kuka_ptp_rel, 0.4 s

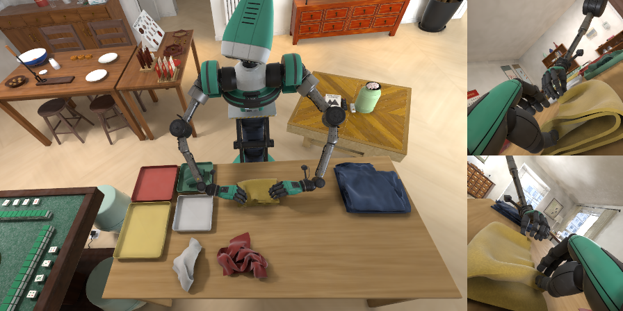R joints 53 39 -74 65 -23 51 70, 520 -69 50, 12 63 -76, 13 75 64, 4, tips 15 36 125, 21 55 126, 4 55 126, -13 54 122, -28 57 109. L joints 62 42 -96 63 7 58 51, 506 90 55, 13 -73 -67, -12 66 -74, 40, tips 15 -19 124, 21 -74 126, 4 -74 125, -13 -75 122, -27 -77 109. Torso joints 289. Base. Camera 1064 -17 1108, -61 -8 -79, -1 100 -9

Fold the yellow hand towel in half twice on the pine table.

R: PTP_REL {A1 -0.39, A2 0.05, A3 0.15, A4 -0.62, A5 0.17, A6 0.62, A7 -0.61}
R: GRIP(0.0)
R: SET_thumb({thumb_x 0.4, thumb_y 4.9, thumb_z -0.7})
R: SET_index({index_x 0.2, index_y -4.8, index_z -1.2})
R: SET_middle({middle_x -0.1, middle_y -4.9, middle_z -0.3})
R: SET_ring({ring_x 0.0, ring_y -4.5, ring_z 0.1})
R: SET_little({little_x -0.2, little_y -6.3, little_z 0.1})
L: GRIP(40.2)
